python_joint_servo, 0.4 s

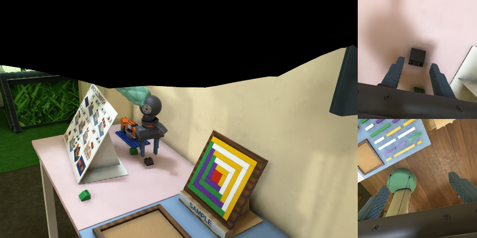R joints 65 71 -41 122 -84 115 -132, 600 -435 617, 0 0 -100, 0 -100 0, 110. L joints 72 55 -111 87 80 -55 -45, 744 451 53, 0 0 -100, -99 -14 0, 48. Torso joints 886. Base. Camera 423 -633 672, 35 86 -38, 93 -35 6
right.servo_j([1.130, 1.245, -0.724, 2.124, -1.466, 2.000, -2.299])
right.gripper.move(0.110)
left.servo_j([1.264, 0.957, -1.931, 1.513, 1.391, -0.951, -0.781])
left.gripper.move(0.048)
torso.move(0.886)
base.move(0.000, 0.000, 0.000)

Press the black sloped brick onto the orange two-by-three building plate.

left.servo_j([1.258, 0.954, -1.929, 1.509, 1.391, -0.947, -0.781])
